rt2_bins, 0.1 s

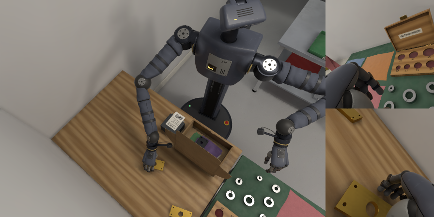R 667 -119 26, 0 0 -100, 97 25 0, 73, tips 15 3 124, 21 91 126, 4 90 125, -12 91 121, -27 91 108. L 458 421 302, 19 -1 -98, -89 -41 -17, 13, tips 15 -27 124, 15 -67 126, 6 -43 74, -10 -40 66, -22 -39 59. Base. Camera 866 133 1386, -37 -25 -89, -49 87 -5

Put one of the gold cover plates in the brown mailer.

0 128 128 126 130 128 126 62 128 128 128 128 128 128 128 128 128 128 128 128 128 128 128 128 128 128 128 128 128 220 128 128 128 128 128 128 128 128 128 128 128 128 128 128 128 128 128 128
